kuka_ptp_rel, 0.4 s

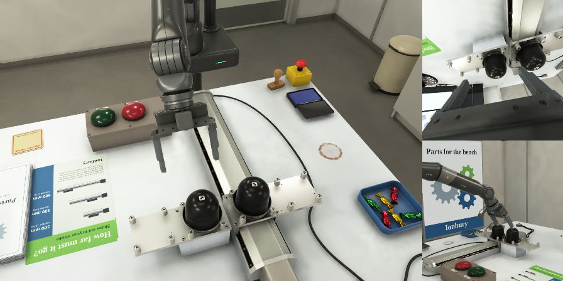R joints 20 38 8 76 6 34 -20, 822 -178 195, 56 0 -83, 0 100 0, 110. Camera 1300 -279 757, -67 21 -72, 30 95 0

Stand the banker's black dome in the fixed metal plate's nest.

PTP_REL {A1 -0.89, A2 3.28, A3 -0.09, A4 -3.29, A5 -0.14, A6 -0.52, A7 0.51}
